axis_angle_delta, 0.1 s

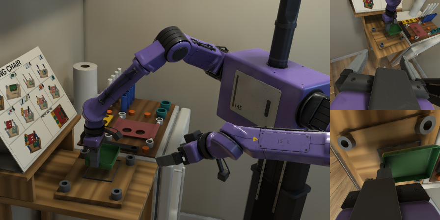R 550 -296 932, -1 0 -100, -68 -73 1, 2. L 474 46 1139, 20 -79 -57, -97 -24 0, 94. Base. Camera 1059 784 1735, -53 -72 -44, -82 56 7

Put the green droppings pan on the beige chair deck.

right position: 0.8 1.1 -2.7; rotation: 0.26 -0.96 0.09 0.5; gripper: 0.0
left position: 0.0 -0.1 0.0
base: 0.0 0.0 0.0
